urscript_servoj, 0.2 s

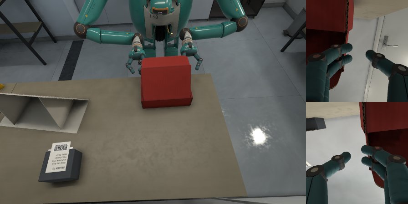R joints 44 49 -85 127 -47 -92 14, 444 -150 915, 100 -1 -5, 1 100 6, 18, tips 0 -20 145, 12 16 146, -12 15 146. L joints 39 45 -77 128 -45 -90 5, 442 134 912, 99 1 -12, -2 100 -5, 24, tips 0 25 145, 12 -16 146, -12 -16 146. Torso joints 484. Base. Camera 981 -67 1491, -51 -1 -86, 4 100 -4
servoj([0.7748, 0.8471, -1.4782, 2.2121, -0.8271, -1.6051, 0.2377]) # right
rq_move(218) # right
set_thumb([0.000, -0.020, 0.145]) # right
set_index([0.012, 0.016, 0.146]) # right
set_middle([-0.012, 0.015, 0.146]) # right
servoj([0.6839, 0.7806, -1.3432, 2.2276, -0.7778, -1.5628, 0.0907]) # left
rq_move(207) # left
set_thumb([0.000, 0.025, 0.145]) # left
set_index([0.012, -0.016, 0.146]) # left
set_middle([-0.012, -0.016, 0.146]) # left
set_torso([0.484])
set_base([0.000, 0.000, 0.0000])

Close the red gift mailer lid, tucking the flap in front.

servoj([0.8112, 0.9663, -1.4801, 2.2856, -0.7569, -1.5399, 0.1768]) # right
rq_move(201) # right
set_thumb([0.000, -0.023, 0.146]) # right
set_index([0.012, 0.021, 0.147]) # right
set_middle([-0.012, 0.021, 0.146]) # right
servoj([0.7054, 0.9008, -1.3010, 2.3134, -0.6071, -1.5227, 0.0447]) # left
rq_move(183) # left
set_thumb([0.000, 0.027, 0.146]) # left
set_index([0.012, -0.025, 0.147]) # left
set_middle([-0.012, -0.025, 0.147]) # left
